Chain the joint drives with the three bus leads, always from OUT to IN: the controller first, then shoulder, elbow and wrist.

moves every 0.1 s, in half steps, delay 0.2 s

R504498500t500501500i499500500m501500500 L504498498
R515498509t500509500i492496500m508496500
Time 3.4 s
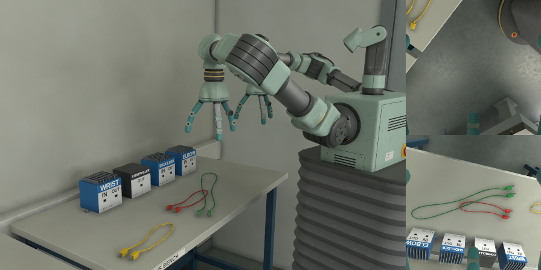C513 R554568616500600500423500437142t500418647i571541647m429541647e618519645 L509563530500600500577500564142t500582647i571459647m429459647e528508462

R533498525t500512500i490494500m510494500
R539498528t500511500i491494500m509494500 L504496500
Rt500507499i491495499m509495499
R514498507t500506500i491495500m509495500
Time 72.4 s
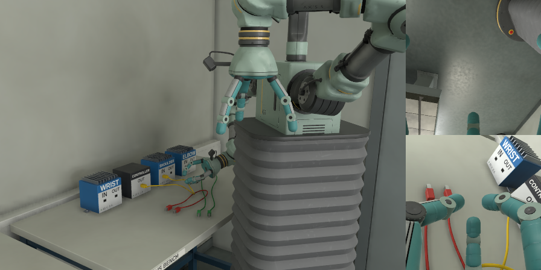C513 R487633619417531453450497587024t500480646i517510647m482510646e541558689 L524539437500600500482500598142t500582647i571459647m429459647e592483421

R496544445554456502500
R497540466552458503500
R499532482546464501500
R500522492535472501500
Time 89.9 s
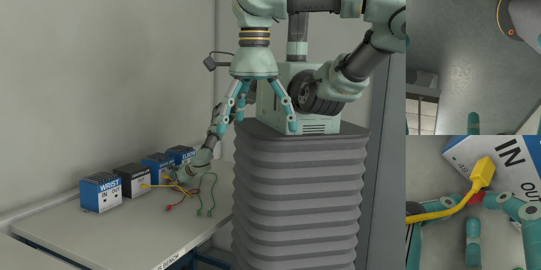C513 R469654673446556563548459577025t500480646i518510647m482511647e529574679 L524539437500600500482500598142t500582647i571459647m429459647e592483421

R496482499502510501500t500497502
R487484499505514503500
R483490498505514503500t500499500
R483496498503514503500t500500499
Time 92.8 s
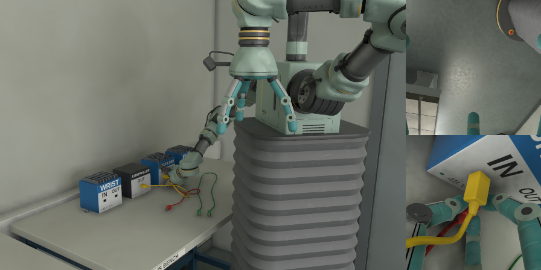C513 R465655675461553575565458563017t500485647i514508647m485509647e523579673 L524539437500600500482500598142t500582647i571459647m429459647e592483420

R501500502t500510495i491495495m511492494
R502500501t500518492i484490489m520487488
Rt500522488i480488484m526484482
R504498499t500518490i484491488m522485485
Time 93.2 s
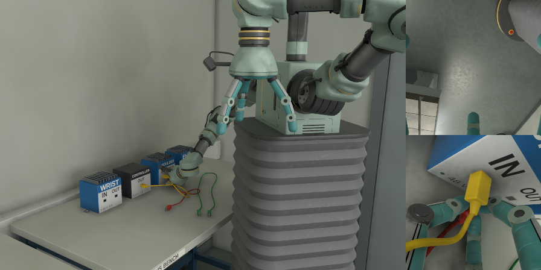C513 R465655675461553575565458563010t500487647i508505646m487509647e523579673 L524539437500600500482500598142t500582647i571459647m429459647e592483420

Rt500519489i483490487m523484484
R506498498i482490486m524483482
R505498497
R510496497t500519489
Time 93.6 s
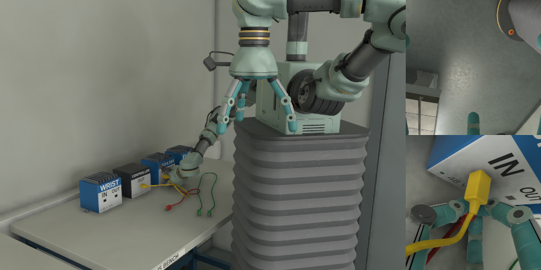C513 R466655675461553575565458563006t500489646i506504644m488510647e523579673 L524539437500600500482500598142t500582647i571459647m429459647e592483420

R518494497500492500500
R528490503500482500500
R542486510500468500500t500514493i489493493m518486489
R554482517500460500500i490494493
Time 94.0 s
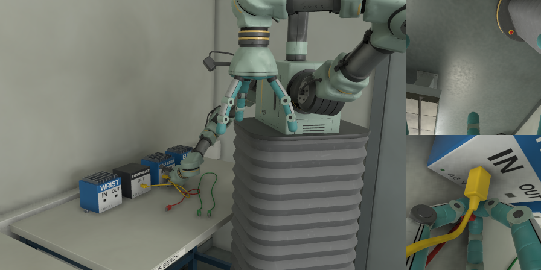C513 R467655675461553575565458564006t500489646i505503643m488510647e524579673 L524539437500600500482500598142t500582647i571459647m429459647e592483420

R563480521500456500500
R562478523500456500500
R550478524500460500500
R536480520500466500500
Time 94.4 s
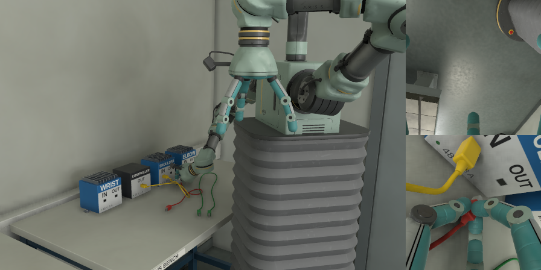C513 R474653677446553565550458576006t500489647i505503643m488510647e531572681 L524539437500600500482500598142t500582647i571459647m429459647e593483420

R520486513
R510492506500490500500
hold
hold
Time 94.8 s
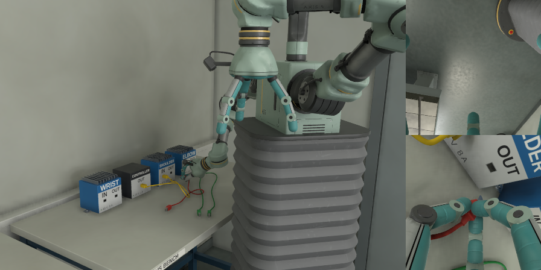C513 R481649680434553553533458584006t500489647i505503643m488510647e537562687 L524539437500600500482500598142t500582647i571459647m429459647e592483420

hold
R502492501489502507500
R502488501479502516500
R504482501466502527500
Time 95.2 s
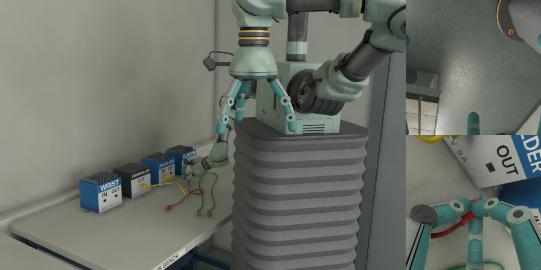C513 R481649680433553552532458585006t500489647i505503643m488510647e537561687 L524539437500600500482500598142t500582647i571459647m429459647e592483420

R504482501455502534500
R504480501450504538500
R502480501448504538500
R502480501448504538500
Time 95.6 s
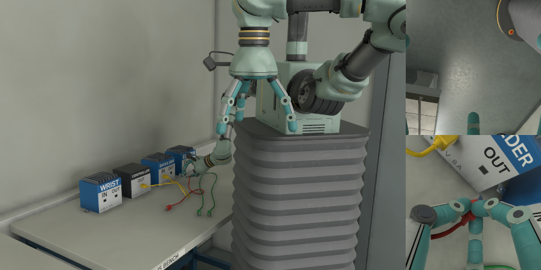C513 R481647680426552542538481590006t500489647i505503643m488510647e539558689 L524539437500600500482500598142t500582647i571459647m429459647e592483420

R501482502448502538500
R497486503448502538500t500516491i487493491m520485486
R493492506448504538500t500514492i489494493m518486488
R489500507448504540500t500515492i489493492m519485487
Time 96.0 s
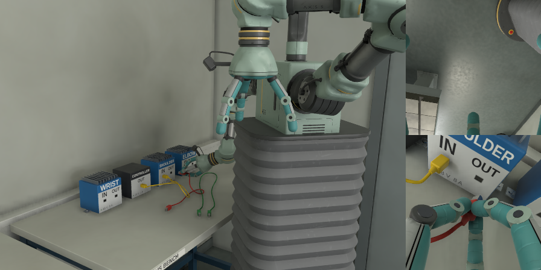C513 R481644680415545529540518590006t500489647i505503643m489510647e541554691 L524539437500600500482500598142t500582647i571459647m429459647e592483420

R489506507448504540500t500514492i490494493m518486488
R489510507448504540500t500516491i487493491m520485486
R492510508448504538500t500518490i485492489m522483484e502554483
R493512506448504538500t500519489i483490487m524482482
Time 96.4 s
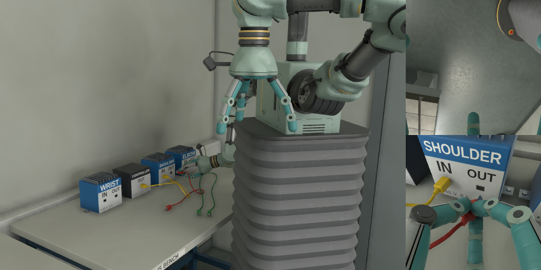C513 R478644681407531519534553578006t500489647i505503643m489510647e543558690 L524539437500600500482500598142t500582647i571459647m429459647e592483420

R493512506450504538500
R495510503455504534500t500517491i486492490m521484485
R495508503464504528500t500515492i488493492m519485487
R499504502475502517500t500514492i490494493m517486488
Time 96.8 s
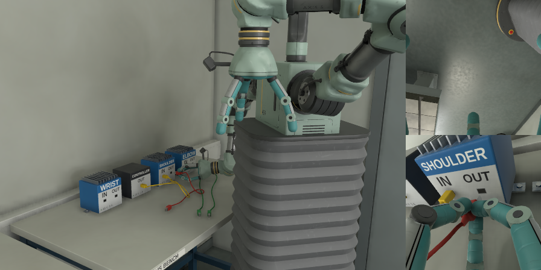C513 R477646682402514514520580557005t500489647i505503643m489510647e543567687 L524539437500600500482500598142t500582647i571459647m429459647e592483421

R501502502
R501500502
hold
hold
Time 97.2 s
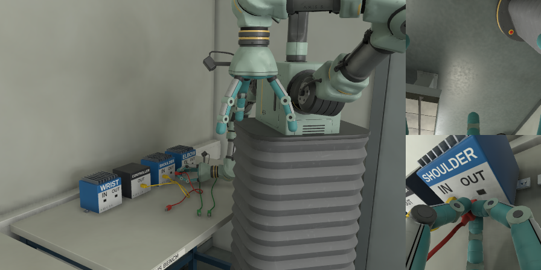C513 R476647682401507514512588545006t500489647i505503643m489510647e544574684 L524539437500600500482500598142t500582647i571459647m429459647e592483421

hold
R499498502501502502500i489494492m518485487
R495498503
R491498504499502502500
R491498504498502501500
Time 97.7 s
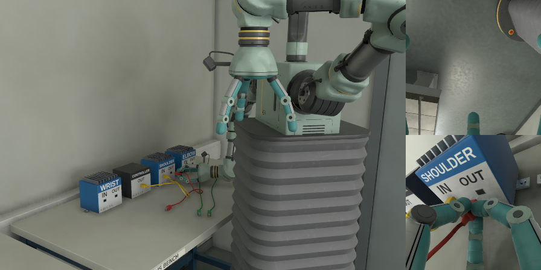C513 R476647682401506514512588545005t500489647i505503643m489510647e544574684 L524539437500600500482500598142t500582647i571459647m429459647e592483421

R491498506
R491498506
R491498506
R491498506
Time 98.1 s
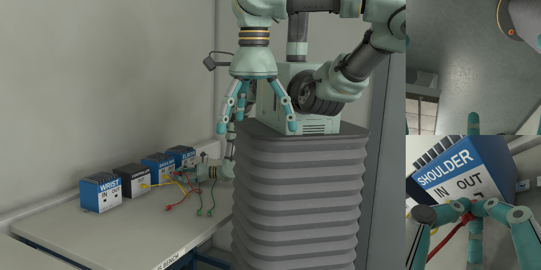C513 R474647683401506515512589544005t500489647i505503643m489510647e543575683 L524539437500600500482500598142t500582647i571459647m429459647e592483421

R491498506
R491498506
Rt500516491i487493491m520484485
Rt500518489i485492489m523483483
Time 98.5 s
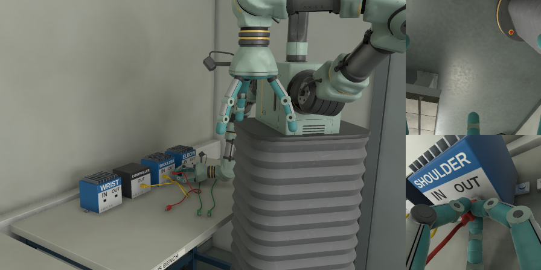C513 R472647684401506515512589544005t500489647i505503643m489510647e543575683 L524539437500600500482500598142t500582647i571459647m429459647e592483421

Rt500520488i483491487m525481481
Rt500521487i482490486m526481479
hold
hold
R493496506
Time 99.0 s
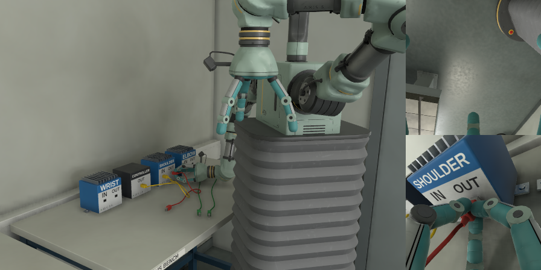C513 R472647685401506515513589544005t500489646i505503643m489510647e543575683 L524539437500600500482500598142t500582647i571459647m429459647e592483421

R489496507
R486496510
R486498510
hold
R487496507
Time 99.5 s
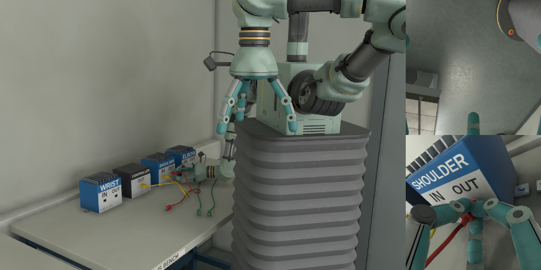C513 R472647685401506515513589544005t500490646i504503643m489510647e543575683 L524539437500600500482500598142t500582647i571459647m429459647e592483421

hold
hold
R492496502t500511495i491495495m514489492
R496496501t500499500i500500501m501500500
R498498501497502495500t500498500i501501500m499500500
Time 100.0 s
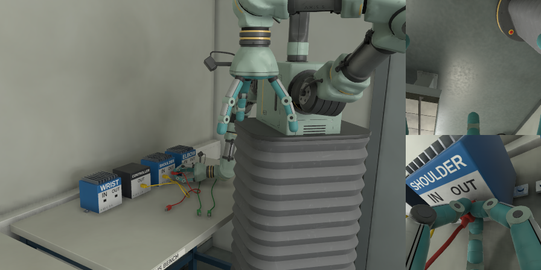C513 R471647686401507515513589544004t500490646i504502642m489510647e542575683 L524539437500600500482500598142t500582647i571459647m429459647e592483421

R502502499495502489500t500497500i503501500m498501500
R510502491494502485500t500497499i504502500m497501499
R520500480494502485500t500495500i507504502m495501500
R524496471t500494500i508505503m496499500
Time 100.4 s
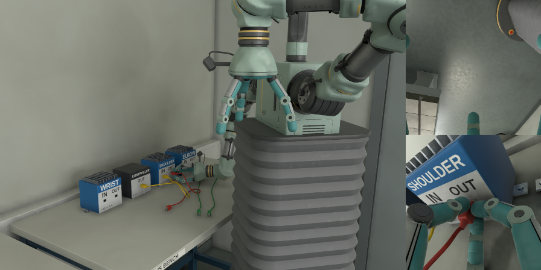C513 R471648685402510516516589543009t500486646i506503642m487512647e542574683 L524539437500600500482500598142t500582647i571459647m429459647e592483421

R523494467498500494500i507504503m498498500
R514496476499500498500t500499500i505503502
Ri503502501
Ri502501501m500499500
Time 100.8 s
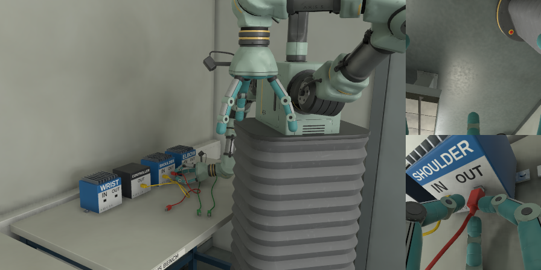C513 R474648681403516516522589540021t500480646i514508645m483511647e543571685 L524539437500600500482500598142t500582647i571459647m429459647e592483421

Ri502501501
hold
Rt500503500i497498500m504497499
Rt500504501i496497500m505497500
Rt500504500i495497500
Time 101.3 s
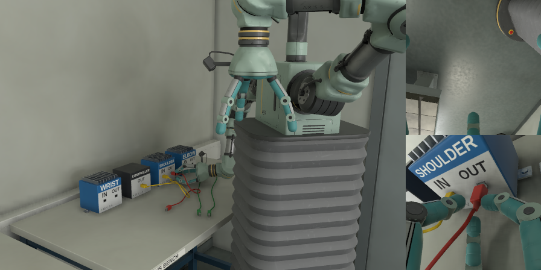C513 R475648680403517516522589540023t500481646i516510647m483510647e543571685 L524539437500600500482500598142t500582647i571459647m429459647e592483421

Rt500505500i499500500m504497500
Rt500505500m505497500
Rt500503500i499499499m502499499
Rt500505497i490494495m508496495
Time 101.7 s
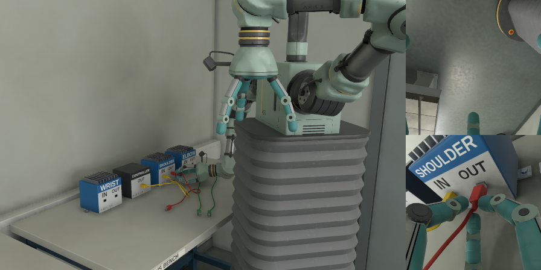C513 R475648680403517516522589540013t500486647i513508647m488507647e543571685 L524539437500600500482500598142t500582647i571459647m429459647e592483421

Rt500505497i490494496m507496496
Rt500504498
hold
hold
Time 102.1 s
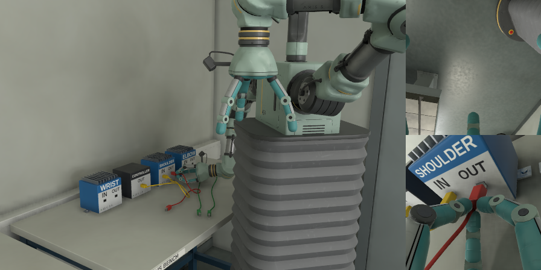C513 R475648680403517517522589540006t500490646i511506646m491504645e543571685 L524539437500600500482500598142t500582647i571459647m429459647e592483421

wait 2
R496496501
R493496504
R487496507
R484496510
R480496511
R477496514
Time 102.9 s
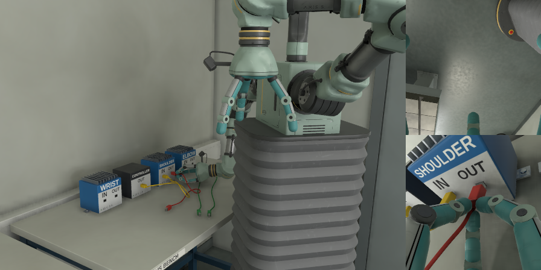C513 R475648680403517517522589540006t500489646i511506646m491504646e543570685 L524539437500600500482500598142t500582647i571459647m429459647e592483421

R473496515
R471494516
R472494513
Rm508496496
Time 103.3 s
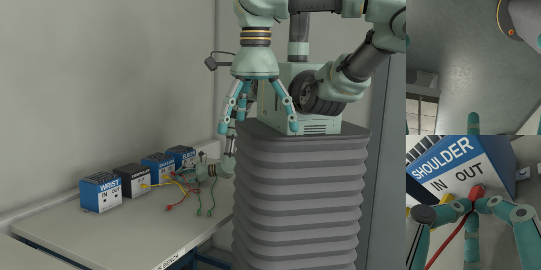C513 R474649681403517516523589540006t500489646i509505645m489504646e542571685 L525539437500600500482500598142t500582647i571459647m429459647e592483421

hold
hold
hold
R493498504
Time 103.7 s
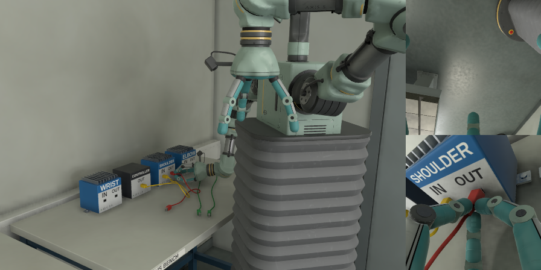C513 R472648682403517516522589540006t500490645i509506645m490506647e542570685 L525539437500600500482500598142t500582647i571459647m429459647e592483421

R501498502
R508498498
R513498495
hold
R511496493t500505498i494496497m507494496
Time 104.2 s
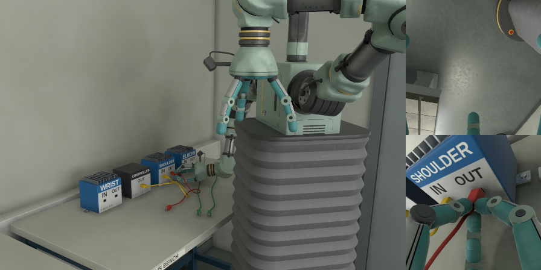C513 R473648682403517516522589540006t500489646i509505646m491507646e542570685 L524539437500600500482500598142t500582647i571459647m429459647e592483421

Rt500504498i495497498m506495497
hold
Rt500505497i495497497m506495496
R503498497t500506497i493496496m507494495
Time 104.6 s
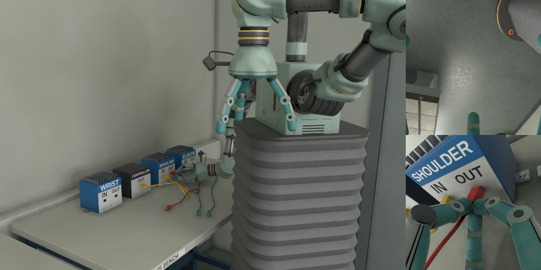C513 R474648682403517517522589540003t500489646i507504645m493506646e543570685 L524538438500600500482500598142t500582647i571459647m429459647e592483421

R500498500t500505498i495498498m505495497
R494498502m504495497
R491498504
R486498508
R484496508m505495497
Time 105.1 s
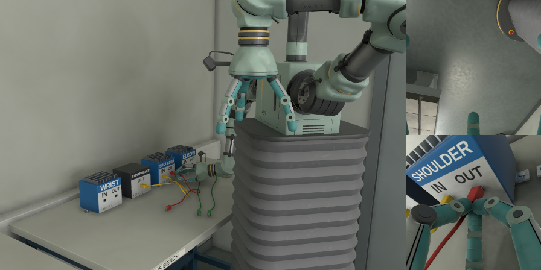C513 R474648682403517516522589540002t500490646i507503645m494506646e543570685 L524539438500600500482500598142t500582647i571459647m429459647e592483421

R480496511i496498498
hold
hold
hold
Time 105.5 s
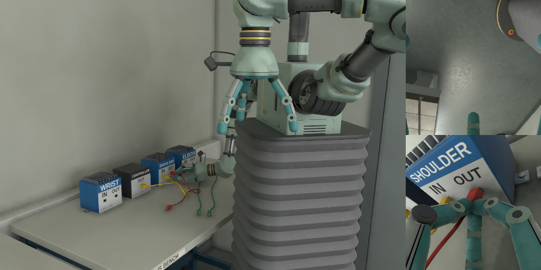C513 R473648682403517516522589540001t500490646i506503645m493506645e542570685 L524539437500600500482500598142t500582647i571459647m429459647e592483421

hold
R491496504
R499496498t500501499i500500499m501498498
R505496495t500495500i506503501m495501500
R510498491t500491501i510506502m491503501
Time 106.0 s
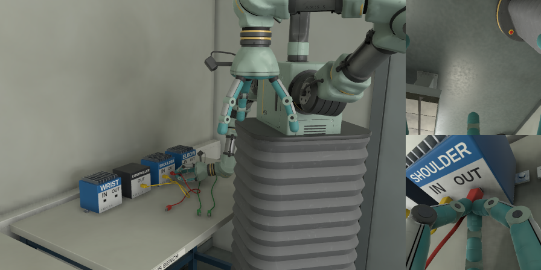C513 R473648682403517516522589540001t500491646i506503645m493506645e542570685 L525539437500600500482500598142t500582647i571459647m429459647e592483421

R512498491t500491502m490503502
Rt500495501m492503502
Rm497501500
hold
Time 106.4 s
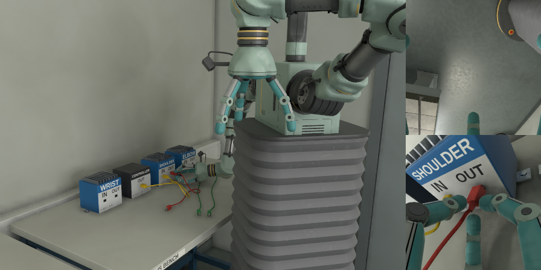C513 R474648681403517516522589540019t500482647i515509647m485509646e543570685 L524539438500600500482500598142t500582647i571459647m429459647e592483421

hold
hold
hold
R499498502t500499500i501501500m499501501
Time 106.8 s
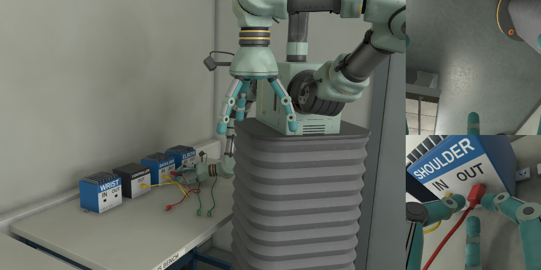C513 R475648681403517516522589540022t500481647i516509647m483509646e543570685 L524539437500600500482500598142t500582647i571459647m429459647e592483421

R499496502
R499496502
R502496501
R513496503
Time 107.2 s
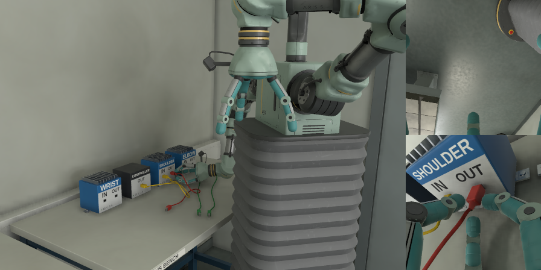C513 R474648681403517516522589540024t500480647i517510647m482510647e543570685 L524539437500600500482500598142t500582647i571459647m429459647e592483421

R526494506
R541492508
R552490509
R563490511
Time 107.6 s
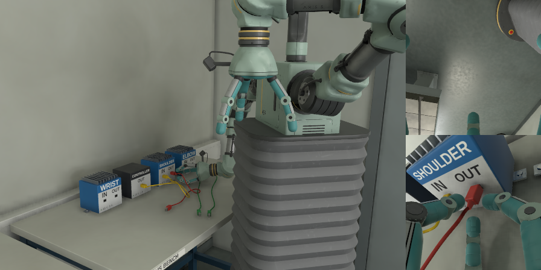C513 R476648682403517516522589540024t500480647i517510647m482510647e543570686 L524539437500600500482500598142t500582647i571459647m429459647e592483421

R570486515
R579478517509496502500
R581466516517494504500
R570448509530490503500
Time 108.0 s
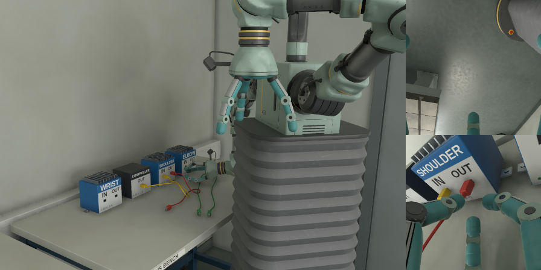C513 R487646684403517516522589540024t500480647i517510647m482510647e546568687 L524539437500600500482500598142t500582647i571459647m429459647e592483421

R552432501538488503500
R528424480542484504500
R507430457544482503500
R491446434544482501500
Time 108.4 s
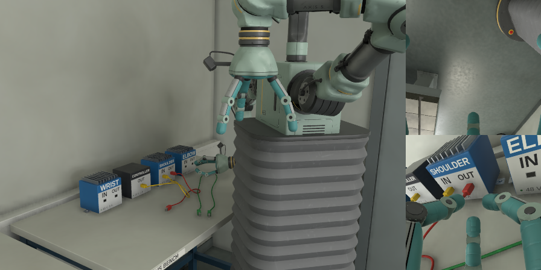C513 R498637685402514513519581556024t500480647i517510647m482510647e550562690 L524539437500600500482500598142t500582647i571459647m429459647e592483421

R482462422543480499500
R475476413543478499500
R473486412543476499500
R473494410545474499500
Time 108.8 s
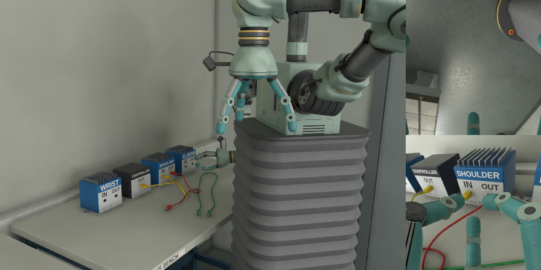C513 R496629675401511506512563577024t500480647i517510647m482510647e549556692 L524539437500600500482500598142t500582647i571459647m429459647e592483421

R473498412545472497500
R471500411544470495500
R471502412542468495500e481500497
R471504412542466495500
